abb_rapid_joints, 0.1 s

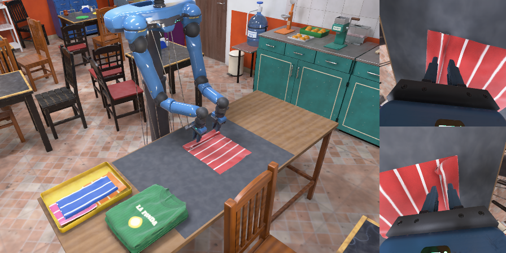R joints -14 16 80 4 -111 -75, 469 -107 884, -25 0 -97, -97 0 25, 26. L joints -18 18 77 5 -109 -71, 471 68 884, -25 0 -97, 97 0 -25, 26. Torso joints 775. Base. Camera 1590 -1090 1981, -64 53 -56, 66 75 -3
T_ROB_R: MoveAbsJ [-13.7,16.4,80.1,3.7,-110.5,-75.5], vmax, fine, tool0;
T_ROB_R: g_MoveTo 26.0;
T_ROB_L: MoveAbsJ [-18.3,18.4,77.1,4.8,-109.1,-70.8], vmax, fine, tool0;
T_ROB_L: g_MoveTo 26.4;
Set_torso [775.5];
Set_base [0.0,0.0,0.0];

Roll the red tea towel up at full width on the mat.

T_ROB_R: MoveAbsJ [-14.5,13.3,84.3,2.9,-108.5,-74.9], vmax, fine, tool0;
T_ROB_R: g_MoveTo 50.0;
T_ROB_L: MoveAbsJ [-19.4,15.6,80.9,3.7,-107.2,-70.0], vmax, fine, tool0;
T_ROB_L: g_MoveTo 50.4;
Set_base [-0.2,0.0,0.0];
